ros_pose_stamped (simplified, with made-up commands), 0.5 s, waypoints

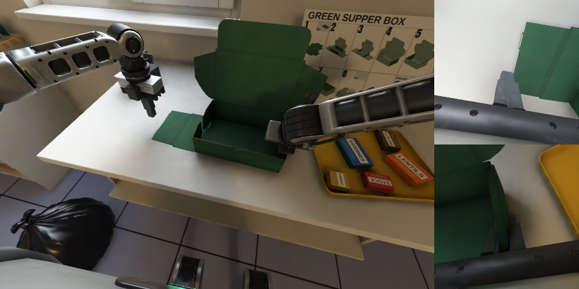R 484 -120 26, 54 -8 -84, -13 -99 1, 9. L 510 293 57, 0 0 -100, -17 -99 0, 0. Base. Camera 114 14 428, 63 11 -77, 17 -99 0
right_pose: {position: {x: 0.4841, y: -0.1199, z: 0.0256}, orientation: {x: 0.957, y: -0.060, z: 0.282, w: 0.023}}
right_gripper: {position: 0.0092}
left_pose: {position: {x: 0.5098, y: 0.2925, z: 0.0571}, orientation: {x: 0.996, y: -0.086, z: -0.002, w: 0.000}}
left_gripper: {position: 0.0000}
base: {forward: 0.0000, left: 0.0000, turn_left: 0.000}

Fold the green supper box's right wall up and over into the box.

right_pose: {position: {x: 0.4829, y: -0.1249, z: 0.0135}, orientation: {x: 0.956, y: -0.057, z: 0.288, w: 0.029}}
right_gripper: {position: 0.0073}
left_pose: {position: {x: 0.5172, y: 0.2932, z: 0.0387}, orientation: {x: 0.998, y: -0.058, z: -0.001, w: 0.001}}
base: {forward: 0.0000, left: -0.0001, turn_left: 0.000}
